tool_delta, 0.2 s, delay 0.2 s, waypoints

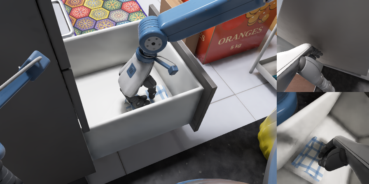R 47 730 522, 39 90 18, -83 43 -36, 4, tips 21 54 177, 34 79 178, 9 79 178, -14 57 94, -30 56 85. L -243 382 126, 0 100 0, 93 0 -37, 136, tips 21 16 175, 30 -149 177, 6 -149 178, -18 -150 173, -40 -147 146. Camera 911, 1 80 60, 100 -2 0

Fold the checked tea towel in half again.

R467508499500500500499t500500500i500499500m500500500r500500501l500500500 L500499501
